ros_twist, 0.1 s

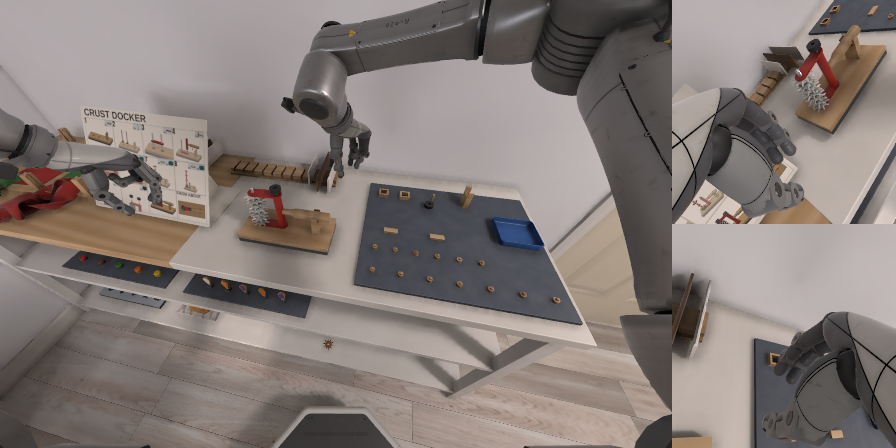R 659 -25 198, 0 -1 -100, 79 -61 0, 40, tips 14 22 134, 26 79 135, 7 79 136, -11 43 71. L 511 406 204, 0 0 -100, -78 62 0, 30, tips 15 -28 135, 26 -74 136, 7 -74 135, -11 -44 71. Base. Head 0 46. Camera 136 3 530, 70 0 -72, 0 -100 0

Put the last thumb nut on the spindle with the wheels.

right_twist: {linear: {x: 0.033, y: -0.177, z: -0.013}, angular: {x: -0.01, y: 0.00, z: 0.68}}
right_gripper: {position: 0.041}
right_thumb: {thumb_x: 0.000, thumb_y: 0.000, thumb_z: 0.000}
right_index: {index_x: 0.000, index_y: 0.000, index_z: 0.000}
right_middle: {middle_x: 0.000, middle_y: 0.000, middle_z: 0.000}
right_ring: {ring_x: 0.000, ring_y: 0.000, ring_z: 0.000}
left_twist: {linear: {x: 0.000, y: 0.000, z: 0.000}, angular: {x: 0.00, y: 0.00, z: 0.00}}
left_gripper: {position: 0.030}
left_thumb: {thumb_x: 0.000, thumb_y: 0.000, thumb_z: 0.000}
left_index: {index_x: 0.000, index_y: 0.000, index_z: 0.000}
left_middle: {middle_x: 0.000, middle_y: 0.000, middle_z: 0.000}
left_ring: {ring_x: 0.000, ring_y: 0.000, ring_z: 0.000}
cmd_vel: {linear: {x: 0.000, y: 0.000}, angular: {z: 0.00}}
head: {pan: 0.00, tilt: 0.00}
